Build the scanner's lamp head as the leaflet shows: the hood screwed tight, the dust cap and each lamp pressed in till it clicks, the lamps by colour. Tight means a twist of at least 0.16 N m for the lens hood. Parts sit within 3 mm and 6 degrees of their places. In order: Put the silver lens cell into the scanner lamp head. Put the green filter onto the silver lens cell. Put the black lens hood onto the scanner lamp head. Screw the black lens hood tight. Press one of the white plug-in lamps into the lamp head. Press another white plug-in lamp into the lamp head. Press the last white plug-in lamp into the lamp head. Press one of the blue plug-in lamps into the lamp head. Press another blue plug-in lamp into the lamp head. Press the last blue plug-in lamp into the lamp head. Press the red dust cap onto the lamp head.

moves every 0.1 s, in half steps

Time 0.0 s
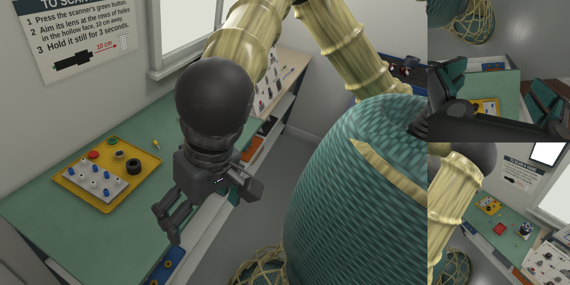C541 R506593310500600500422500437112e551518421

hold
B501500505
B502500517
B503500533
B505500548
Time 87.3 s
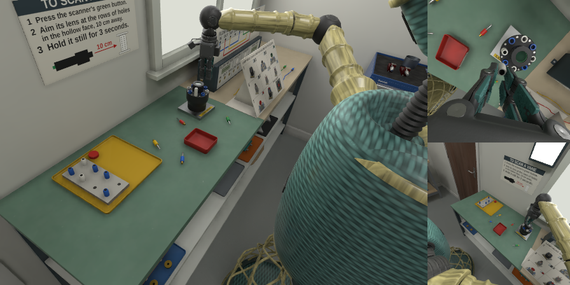C541 R506626510500600500520500598015e626573521

R540538558502496499500e541530502
R521560532e523524502
R507566512
R501554502
R500536497
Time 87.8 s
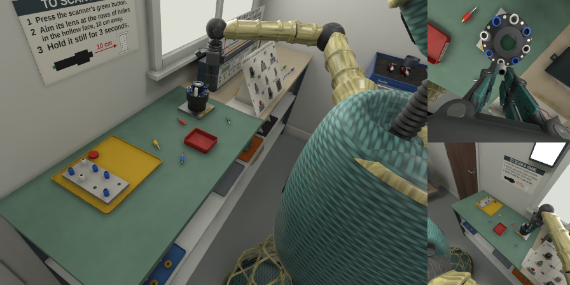C541 R512640519500600500518500598015e632579522

R500522497
R499510498
hold
hold
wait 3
R499498496
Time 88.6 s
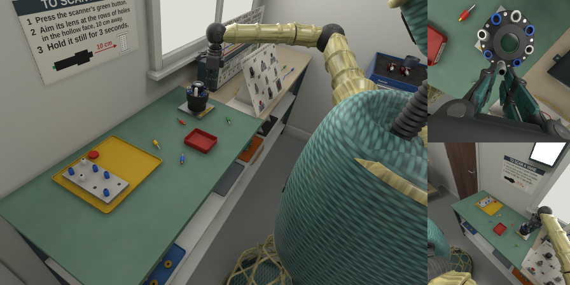C541 R512643519500600500518500598015e632580522

hold
hold
hold
hold
R500502500
R500504500
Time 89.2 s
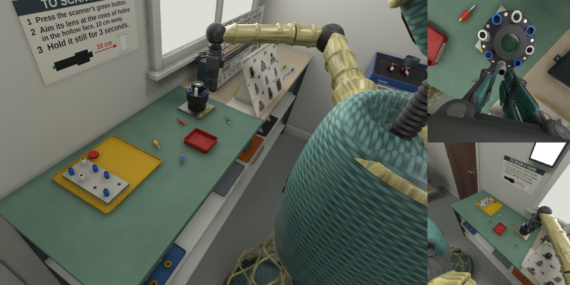C541 R512643519500600500518500598015e632580522

R499506498
R499508498
R499510498
R500512497
R500512497
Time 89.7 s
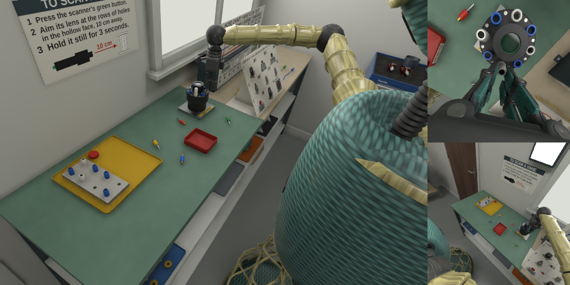C541 R512645519500600501519499598015e632580522

R500514497
R500516497
R499518498
R499522498
R499522498
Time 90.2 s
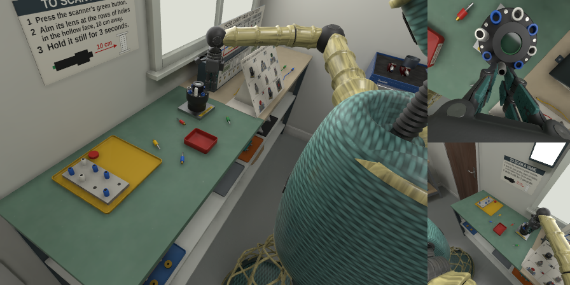C541 R512646519499600501519499598015e632580522

hold
hold
R500508497
R500502497
R500498497
R500496497
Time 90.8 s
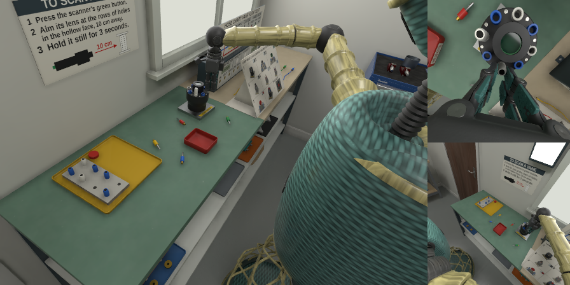C541 R512646519500600500518500598015e632580522

hold
hold
R499496496500498500510
R500496497500498500506
R499498498
hold
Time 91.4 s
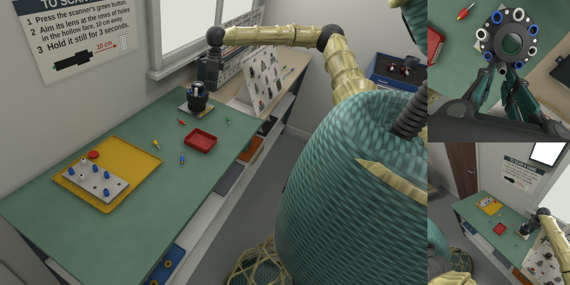C541 R512646519500600501518499598022e632580522

hold
hold
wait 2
R500480497
R500460497
R495440494
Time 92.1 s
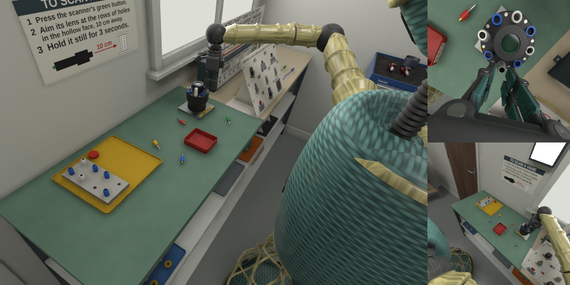C541 R512642519500600500518500598022e632579522

R488434486500498500500
R468444462e466482500
R449464436499496498508
R438486422499494498500
R432500419500494500500
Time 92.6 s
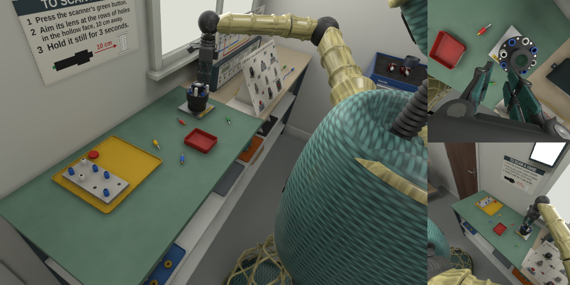C541 R502630507500600500514500599029e622573522

R434506417
R434508417500496500500
R434508417500494500500
R434508417498494501500e419488487
R434506417498496501500e419492484
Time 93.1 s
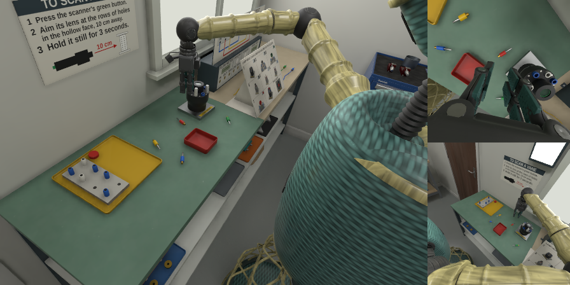C541 R484632484501600500510500600030e599567519

R435506419500496503500e415490480
R434506417501496502500e414488475
R434508417500496500500
R434508417498494501500
R435506419498494501500
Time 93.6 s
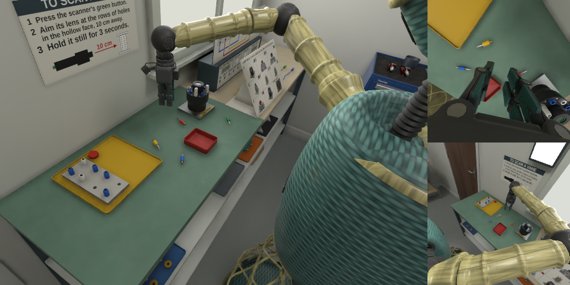C541 R467634464501600500506500600030e575563511

R435506419498496501500
R434508417501496502500e417500460
R434508417501496502500
R435506419498496501500
R435506419498494501500
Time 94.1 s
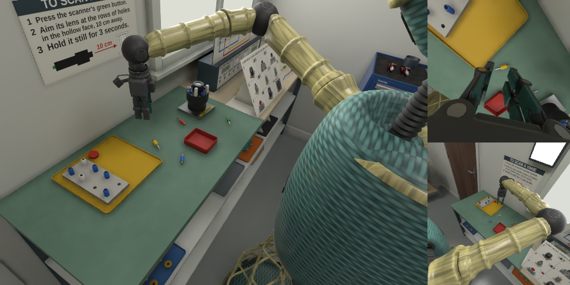C541 R448636440501600500502500600030e551562499

R433508420500494503500
R432508419501496502500
R434506417501496502500e422512438
R434506417498494501500e428514438
R435508419498494501500e431510433
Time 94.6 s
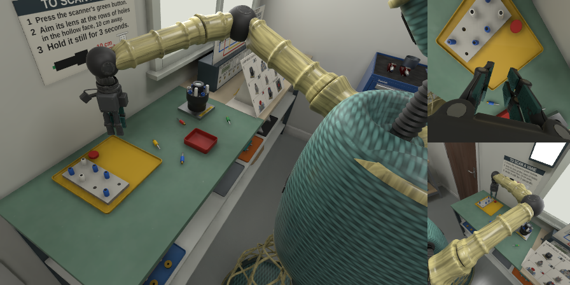C541 R430639417501600500497500600030e530564482

R435508419e433510429
R435512419501496502500e436516426
R437526425501494502500
R444542432500494503500
R458560449500496503500
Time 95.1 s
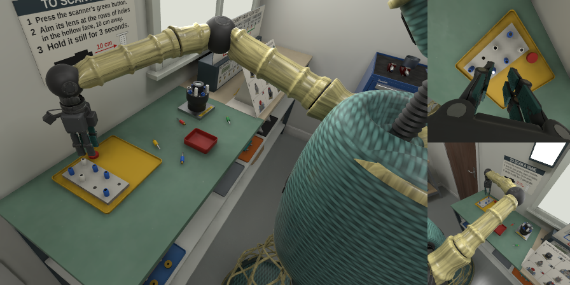C541 R413645396501600500492500600030e512570462

R474572469500496503500
R488570486500496503500
R495558497
R500538500500498500500
R500522500
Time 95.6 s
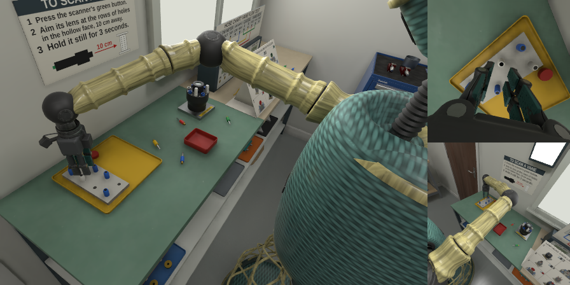C541 R409661391500600500489500599030e507579457

R501510502
hold
hold
hold
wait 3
R501500502
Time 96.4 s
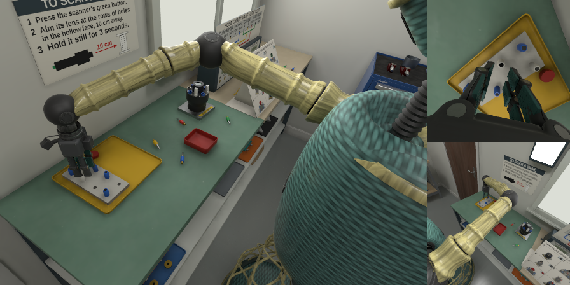C541 R409662392500600500489500599030e507579457

hold
hold
hold
R500516497
R500532497
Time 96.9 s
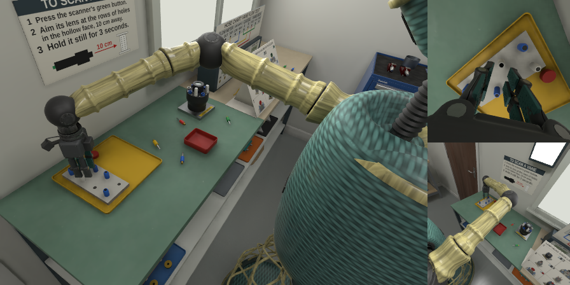C541 R409665392500600500489500599030e507580457

R500542500
R498540501
R500528500
R502516499
hold
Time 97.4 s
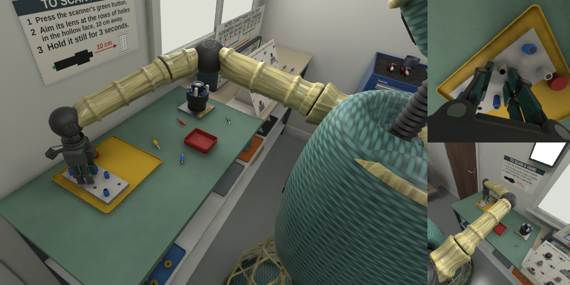C541 R409672392500600500489500599030e506585456

R500502500
R500500500500500500470
hold
hold
hold
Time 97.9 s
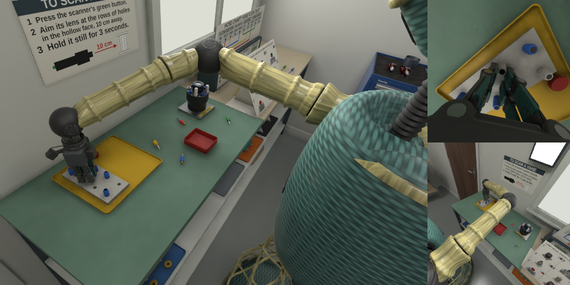C541 R409673392500600500489500599015e506585456

hold
hold
R500486500
R500470500
R500450500
R500434500
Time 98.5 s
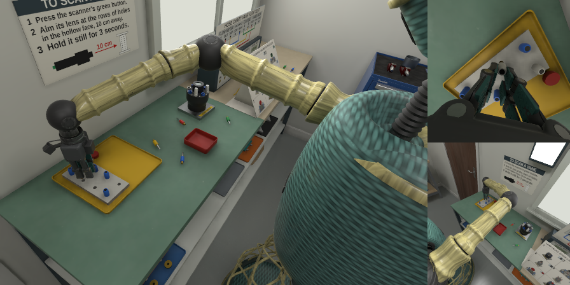C541 R409667392500600500489500599015e507582457

R502416506500496500500
R510406515500490500500
R524410538500484500500
R536424559500478500500
R548448577499478498500
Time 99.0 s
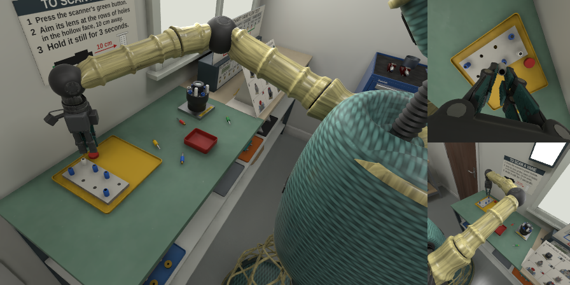C541 R415642401499600500475500597015e514569465

R556470589500478497500e563488578
R560484593500478497500e565502581
R560488593500478497500e570500577
R558490595499478498500
R558490595499478498500
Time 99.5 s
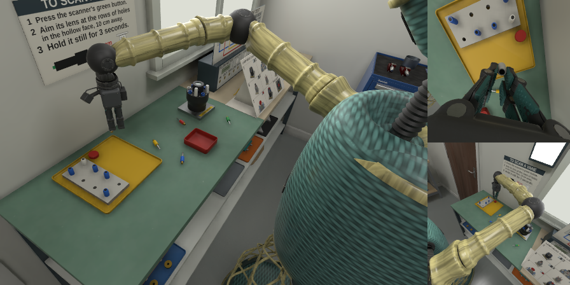C541 R431638427499600499456500590015e532567486

R559490596502478499500
R560490593502478499500
R560488593500476497500
R560488593500476497500
R560488593499478498500e578510550
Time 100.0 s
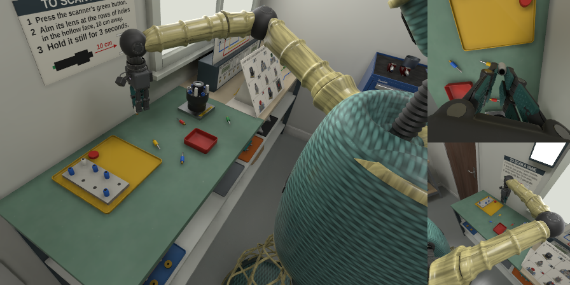C541 R447635453500600500437500578015e554567502

R558488592500478500500e581512547
R557488593502478499500e579510541
R558488592502478499500
R558488592500478497500
R560488593500478497500
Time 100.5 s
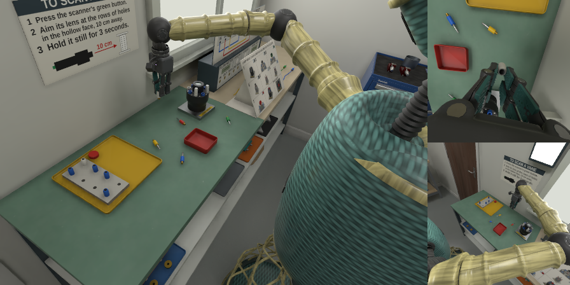C541 R463631479500600500422500563015e576569513

R557488593500478500500
R556488592500478500500
R558486592502478499500e572514521
R558486592502478499500e571520519
R558488592500480500500
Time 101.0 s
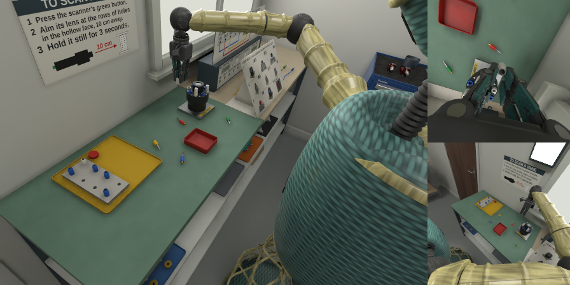C541 R479628504500600500411500545015e597573520

R558488592500480500500
R558486592502478499500
R557488590502478499500
R557494590502478499500
R555504587502478499500
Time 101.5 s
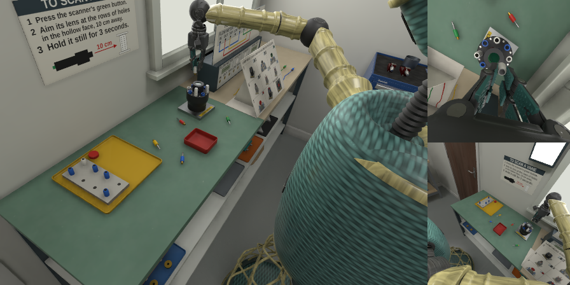C541 R495626530500600499403500526015e614576522

R540534563502482499500
R522562536502488499500e519528505
R509568514502494499500e511528504
R503558503500498500500e503522503
R502538499
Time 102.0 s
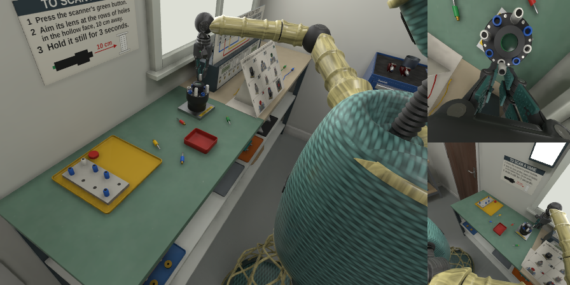C541 R499640538500600500402500518015e619582523

R500522497
hold
hold
hold
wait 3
R499498496
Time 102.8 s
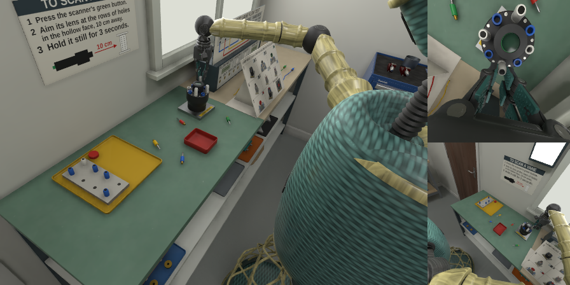C541 R499643538500600500402500518015e619583523

hold
hold
hold
R499500498
R499504498
R499506498
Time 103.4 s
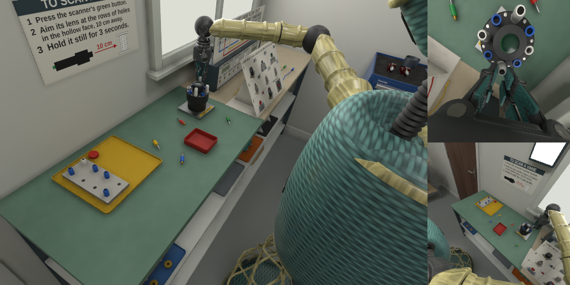C541 R499643537500600500402500518015e619583523

R500506497
R500508497
R502508499
R500510500
R499514498
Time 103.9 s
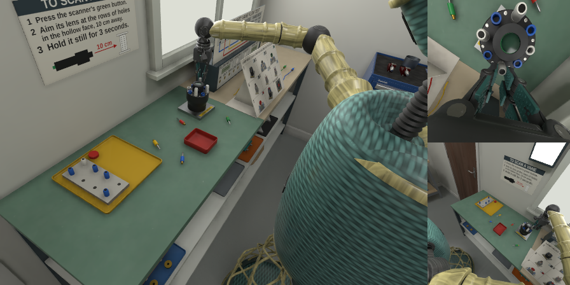C541 R499645537500600500402500518015e619583523

R500516497
R500516497
R500518497
R500522497
R500522497
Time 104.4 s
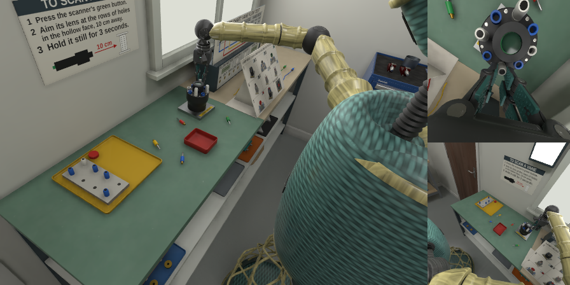C541 R499646537500600499402500518015e619584523

hold
hold
R500508497
R500502497
R500498497
R500496497
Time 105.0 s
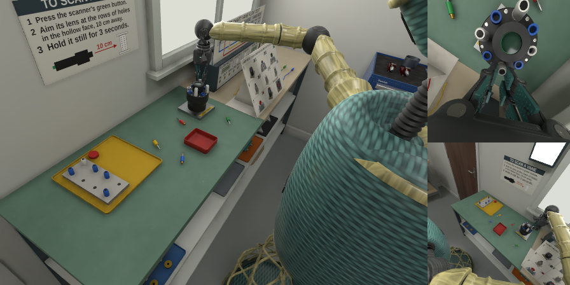C541 R499646537500600499402500518015e619584523

hold
hold
R499498496500500500510
R499498496500500500506
R499498498
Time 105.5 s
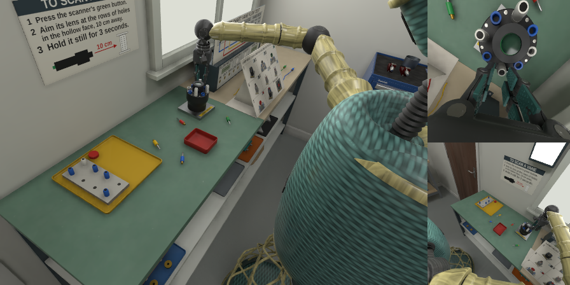C541 R499646537500600500402500518022e619583523

hold
hold
hold
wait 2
R500480497
R500460497
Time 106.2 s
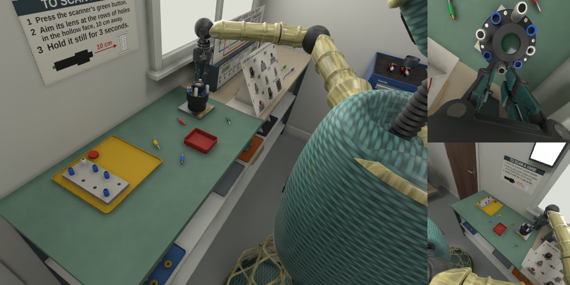C541 R499644537500600500402500518022e619583523

R495440494
R486432483
R465444459
R446466433500502500508e452482496
R435488419e436492496
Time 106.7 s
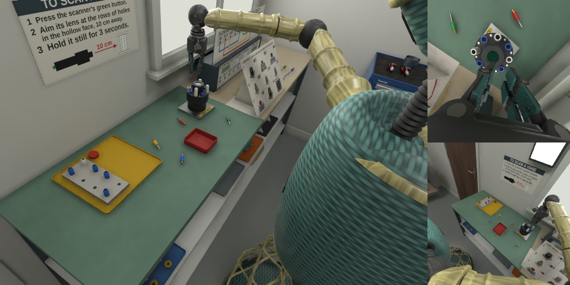C541 R490631527500600500402500519029e613577522

R432502416
R432506416500502500500
R434508414
R431508414500502500500
R431508414
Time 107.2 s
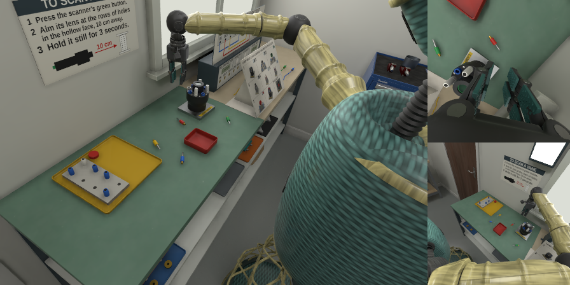C541 R474632506500600500402500520030e593574519

R431506414e424496480
R431506414500502500500e424498478
R432508416e423494473
R434508415500502503500e424496472
R434508415e425498469
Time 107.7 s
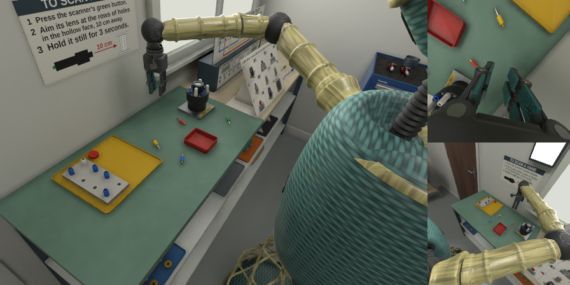C541 R453635480500600500402500522030e572573512

R432506416e421500464
R430506416500502500500
R431508414
R434508415
R434508415500502503500
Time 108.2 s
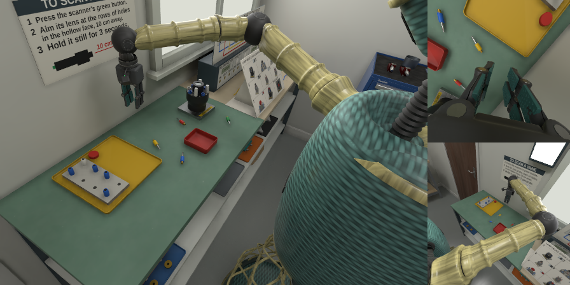C541 R435637457501600500403501523030e549572500

R432508416
R432508416
R432506416500502500500
R432506416
R432508416501502502500e430514431
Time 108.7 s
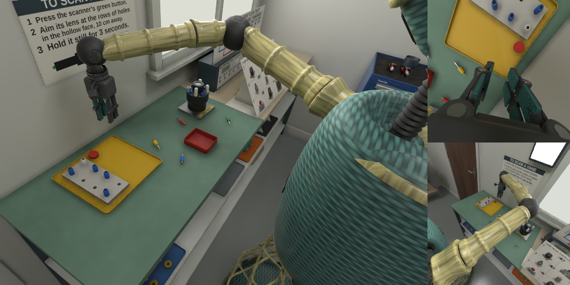C541 R416639434501600500403501525030e528572483

R432512416
R436526420
R441540427500502503500
R457562445
R472574466
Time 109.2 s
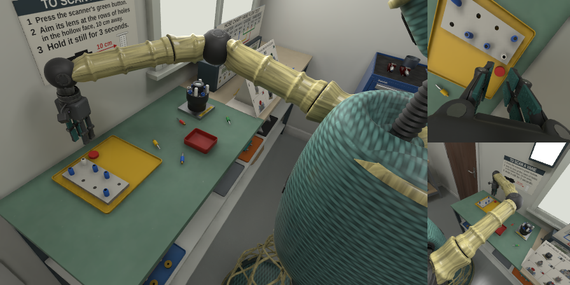C541 R401650415501600500404501526030e512579465

R486570486
R496558495501502502500
R502540499
R502526499
R498510501
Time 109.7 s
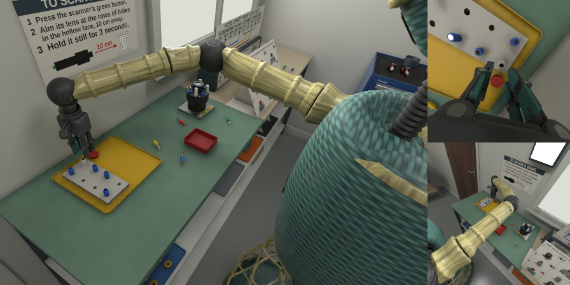C541 R400662414500600500404500527030e509586462

R500502500
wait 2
R500500500
hold
R501502502
hold
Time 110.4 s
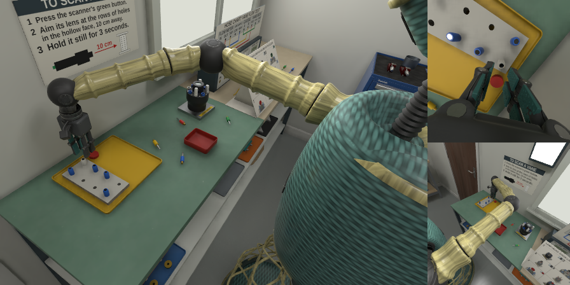C541 R400663414500600500404500527030e509587462

hold
hold
R500514500
R498530501
R499540498
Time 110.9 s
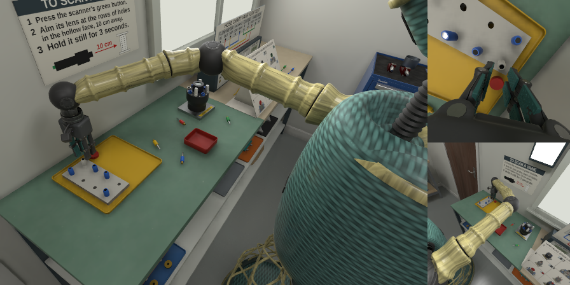C541 R400666415500600500404500527030e509588462

R499540498
R500528497
R500514500
R500506500
hold
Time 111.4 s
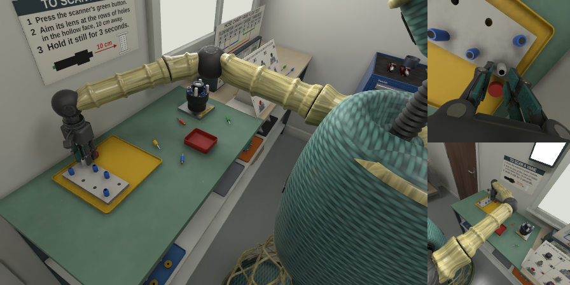C541 R400673414500600500404500527030e508592461

R500500500500500500470
hold
hold
hold
hold
hold
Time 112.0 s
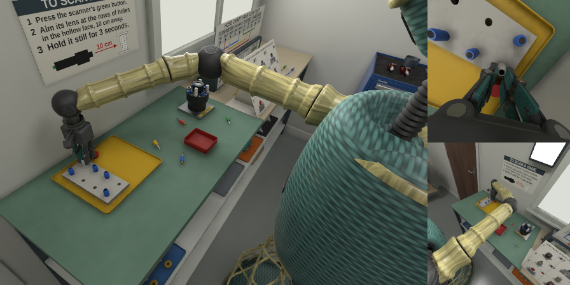C541 R400673414500600500404500527015e508592461

R502486499
R502472499
R500452500
R500438500
R503420503500494500500
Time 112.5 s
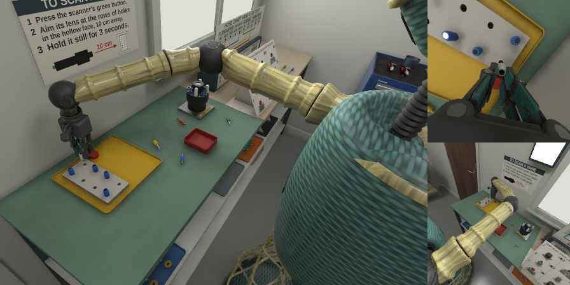C541 R400665414500600500404500527015e509587462

R509410511499488498500
R523408530499482498500
R537420550500478500500
R549444568500476500500
R558466579499474498500
